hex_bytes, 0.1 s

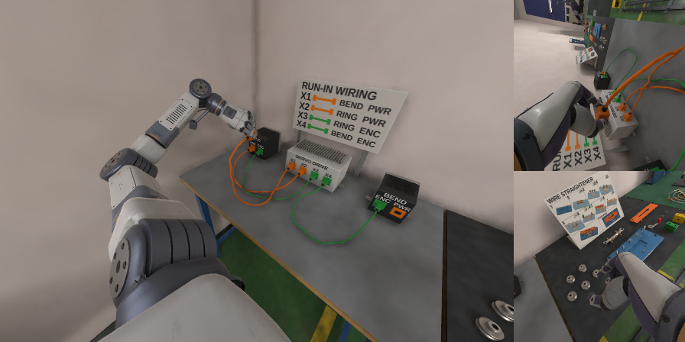R 556 330 -66, -5 71 70, 97 21 -14, 23, tips 15 20 124, 15 73 125, 6 43 74, -10 40 66, -22 39 60. L -25 289 608, 52 75 40, -68 8 73, 9, tips 15 -29 124, 15 -62 125, 6 -45 63, -10 -43 56, -22 -42 51. Base. Head 54 37. Camera 551, 0 61 80, 100 0 0

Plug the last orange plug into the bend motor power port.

800800800800800800C388008008008008008008008008008008008008008008008047F6801800800800FFF800800800800800800800800800800800800800800800800800800800800
